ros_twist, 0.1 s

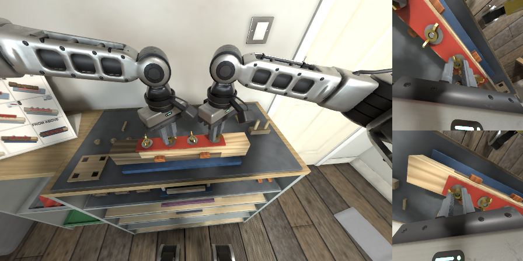R 403 -61 119, 0 0 -100, -68 74 0, 18. L 392 82 119, 0 0 -100, -68 74 0, 18. Base. Head 0 45. Camera 121 0 421, 71 0 -71, 0 -100 0

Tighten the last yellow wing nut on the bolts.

right_twist: {linear: {x: 0.000, y: 0.000, z: 0.004}, angular: {x: 0.01, y: 0.00, z: -1.22}}
right_gripper: {position: 0.055}
left_twist: {linear: {x: 0.000, y: 0.000, z: 0.000}, angular: {x: -0.02, y: 0.00, z: -1.16}}
left_gripper: {position: 0.055}
cmd_vel: {linear: {x: 0.000, y: 0.000}, angular: {z: 0.00}}
head: {pan: 0.00, tilt: 0.00}
